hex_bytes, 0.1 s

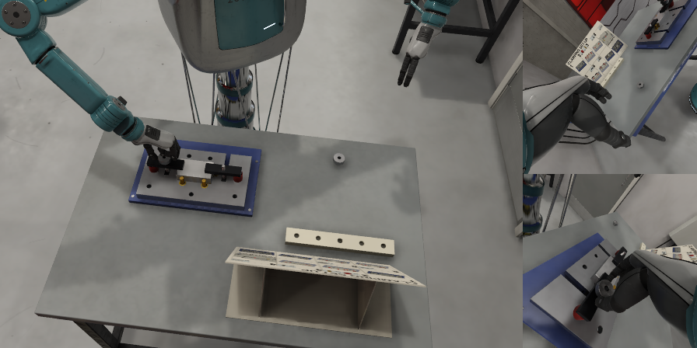R -232 1070 744, 0 100 0, 100 0 -4, 25, tips 15 20 124, 15 74 125, 7 45 70. L 448 921 956, 1 100 0, 41 0 91, 83, tips 15 2 125, 21 -95 126, 4 -96 125. Base. Camera 1180, 3 84 54, 100 -4 0

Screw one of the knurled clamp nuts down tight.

800800800800800800D397AD83680284D7CC801800800800800800800800800800246800800800800800800800800800800800800
